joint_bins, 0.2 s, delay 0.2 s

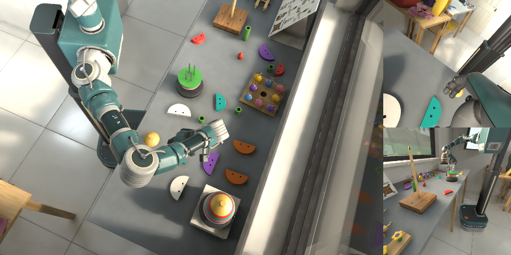R joints 101 59 -124 102 116 -96 -128, 367 -298 931, -6 -15 -99, -98 21 2, 61, tips 15 9 124, 24 85 126, 7 85 125, -10 40 66, -21 39 59. Torso joints 730. Base. Camera 384 -652 2061, 1 38 -93, 100 6 4

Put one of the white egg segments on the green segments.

119 136 126 112 120 129 118 161 128 128 128 128 128 128 128 128 128 128 128 128 128 128 128 128 128 128 128
